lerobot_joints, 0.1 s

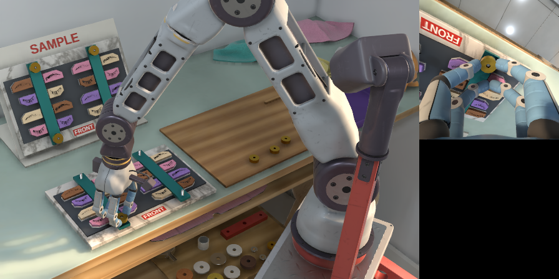R joints -20 27 122 -2 27 -72, 735 157 46, 7 0 -100, -7 100 0, 19, tips 18 -18 146, 18 17 146, -18 6 143, -18 -6 143. Torso joints 383. Base. Camera 94 1056 1051, 34 -73 -59, -89 -46 5
{"j1.pos": -20.1, "j2.pos": 27.3, "j3.pos": 122.4, "j4.pos": -2.5, "j5.pos": 26.6, "j6.pos": -71.8, "grip.pos": 15, "thumb_x.pos": 18.3, "thumb_y.pos": -18.3, "thumb_z.pos": 146.0, "index_x.pos": 18.4, "index_y.pos": 17.1, "index_z.pos": 146.2, "middle_x.pos": -18.4, "middle_y.pos": 6.4, "middle_z.pos": 142.6, "ring_x.pos": -18.4, "ring_y.pos": -6.2, "ring_z.pos": 142.6, "t1.pos": 383.1, "forward.pos": 0.0, "left.pos": 0.0, "turn_left.pos": 0.0}

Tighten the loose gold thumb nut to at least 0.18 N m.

{"j1.pos": -19.9, "j2.pos": 27.3, "j3.pos": 122.5, "j4.pos": -5.9, "j5.pos": 27.7, "j6.pos": -38.9, "grip.pos": 4, "thumb_x.pos": 18.4, "thumb_y.pos": -8.7, "thumb_z.pos": 142.7, "index_x.pos": 18.4, "index_y.pos": 2.2, "index_z.pos": 141.0, "middle_x.pos": -18.4, "middle_y.pos": 2.1, "middle_z.pos": 140.8, "ring_x.pos": -18.4, "ring_y.pos": -1.9, "ring_z.pos": 140.9, "t1.pos": 383.1, "forward.pos": 0.1, "left.pos": 0.1, "turn_left.pos": 0.0}
